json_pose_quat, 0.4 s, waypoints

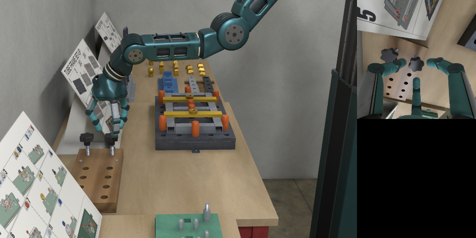R 618 69 74, 0 0 -100, -99 17 0, 52, tips 0 -34 152, 30 17 152, -30 17 152. Base. Camera 483 1304 599, -4 -93 -37, -100 4 1
{"arm": {"position": [0.618, 0.069, 0.074], "rotation": [0.000, 0.644, -0.765, 0.002], "gripper": 0.052, "thumb": [0.000, -0.034, 0.152], "index": [0.030, 0.017, 0.152], "middle": [-0.030, 0.017, 0.152]}, "base": [0.000, 0.000, 0.000]}

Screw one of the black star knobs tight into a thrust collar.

{"arm": {"position": [0.617, 0.069, 0.051], "rotation": [0.000, 0.645, -0.765, 0.001], "index": [0.029, 0.017, 0.152]}}
